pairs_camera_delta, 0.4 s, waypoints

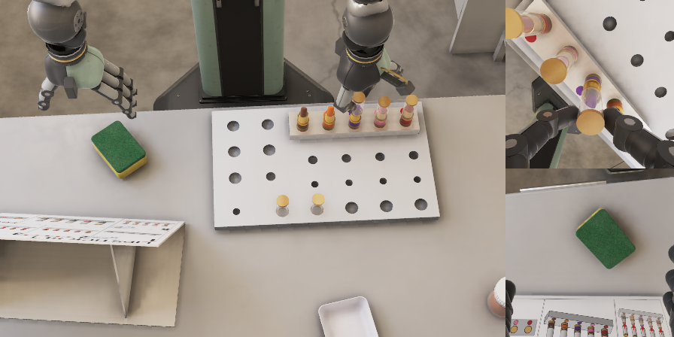R -279 -113 1391, 2 46 89, 100 -3 0, 126, tips 0 -75 145, 23 74 147, 0 74 147, -23 74 147. L 186 -125 1448, 5 42 91, -67 69 -28, 17, tips 0 19 145, 23 -84 141, 0 -16 146, -23 -85 142. Base. Camera 2255, -2 -46 -89

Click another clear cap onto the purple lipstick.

R: position x=+0 y=+0 z=+0 rotation rx=-0.1 ry=+0.0 rz=+0.0 | L: position x=+0 y=+5 z=+10 rotation rx=-0.1 ry=+0.0 rz=+0.0 grip=-14 thumb thumb_x=+0 thumb_y=-4 thumb_z=-1 index index_x=+0 index_y=+0 index_z=+0 middle middle_x=+0 middle_y=+7 middle_z=-2 ring ring_x=+0 ring_y=+0 ring_z=+0 | base forward=+0 left=+0 turn_left=+0.0
